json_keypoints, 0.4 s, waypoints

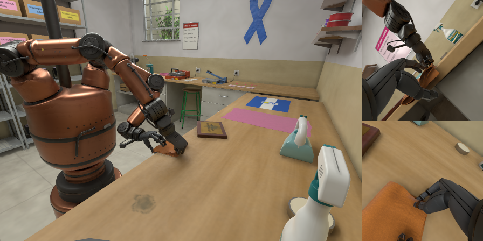R 586 118 862, -24 34 -91, 97 2 -25, 0, tips 11 28 104, 15 38 104, 5 38 53, -8 36 47. L 487 104 849, 79 5 -62, -61 -4 -79, 62, tips 13 -2 104, 20 -76 106, 6 -77 105, -8 -34 55. Camera 932 -417 1246, -50 79 -36, 84 54 2
{"right": {"points": [614.4, 76.8, 971.1, 576.2, 117.9, 864.6, 595.6, 118.3, 859.7], "thumb": [11.2, 27.6, 104.5], "index": [15.0, 37.9, 103.8], "middle": [5.4, 37.8, 52.6], "ring": [-8.5, 36.0, 46.6]}, "left": {"points": [392.9, 98.3, 922.9, 462.1, 102.4, 816.6, 512.6, 105.6, 881.4], "thumb": [12.8, -1.7, 104.2], "index": [19.9, -76.4, 105.5], "middle": [5.6, -76.6, 104.9], "ring": [-8.3, -34.0, 55.2]}}

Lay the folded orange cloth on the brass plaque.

{"right": {"points": [614.5, 76.9, 970.7, 576.3, 117.9, 864.2, 595.6, 118.3, 859.3], "thumb": [14.9, 50.3, 95.5], "index": [18.8, 18.2, 92.9], "middle": [5.4, 37.8, 52.5], "ring": [-8.4, 36.0, 46.6]}, "left": {"points": [416.7, 99.9, 931.9, 485.1, 102.2, 825.1, 536.2, 105.4, 889.8], "thumb": [12.9, -1.4, 104.1], "index": [20.4, -76.8, 104.9], "middle": [5.4, -76.1, 105.0], "ring": [-8.3, -34.0, 55.3]}}
